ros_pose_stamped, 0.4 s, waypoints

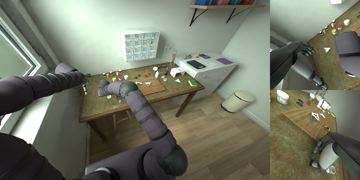R 690 -66 -1, 0 -4 -100, 7 -100 4, 0, tips 17 33 121, 18 48 122, 7 37 68, -9 35 59, -23 35 53. L 653 180 233, 0 0 -100, -100 0 0, 114, tips 15 24 137, 21 -109 141, 4 -109 141, -13 -110 136, -28 -111 118. Camera 51 -24 728, 67 -22 -71, -31 -95 0
right_pose: {position: {x: 0.6901, y: -0.0658, z: -0.0014}, orientation: {x: 0.999, y: 0.036, z: 0.001, w: 0.018}}
right_gripper: {position: 0.0000}
right_thumb: {thumb_x: 0.0169, thumb_y: 0.0329, thumb_z: 0.1210}
right_index: {index_x: 0.0178, index_y: 0.0482, index_z: 0.1224}
right_middle: {middle_x: 0.0071, middle_y: 0.0370, middle_z: 0.0678}
right_ring: {ring_x: -0.0087, ring_y: 0.0353, ring_z: 0.0593}
right_little: {little_x: -0.0232, little_y: 0.0346, little_z: 0.0531}
left_pose: {position: {x: 0.6528, y: 0.1801, z: 0.2328}, orientation: {x: 0.707, y: -0.707, z: -0.001, w: 0.001}}
left_gripper: {position: 0.1142}
left_thumb: {thumb_x: 0.0151, thumb_y: 0.0244, thumb_z: 0.1374}
left_index: {index_x: 0.0211, index_y: -0.1092, index_z: 0.1406}
left_middle: {middle_x: 0.0040, middle_y: -0.1093, middle_z: 0.1405}
left_ring: {ring_x: -0.0126, ring_y: -0.1100, ring_z: 0.1359}
left_little: {little_x: -0.0281, little_y: -0.1111, little_z: 0.1181}

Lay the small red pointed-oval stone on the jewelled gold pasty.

right_pose: {position: {x: 0.6907, y: -0.0663, z: 0.0037}, orientation: {x: 0.999, y: 0.036, z: 0.001, w: 0.018}}
right_gripper: {position: 0.0003}
right_thumb: {thumb_x: 0.0169, thumb_y: 0.0349, thumb_z: 0.1202}
right_index: {index_x: 0.0184, index_y: 0.0446, index_z: 0.1204}
right_middle: {middle_x: 0.0071, middle_y: 0.0362, middle_z: 0.0679}
right_ring: {ring_x: -0.0087, ring_y: 0.0354, ring_z: 0.0592}
right_little: {little_x: -0.0232, little_y: 0.0346, little_z: 0.0530}
left_pose: {position: {x: 0.6528, y: 0.1793, z: 0.2328}, orientation: {x: 0.707, y: -0.707, z: 0.000, w: 0.000}}
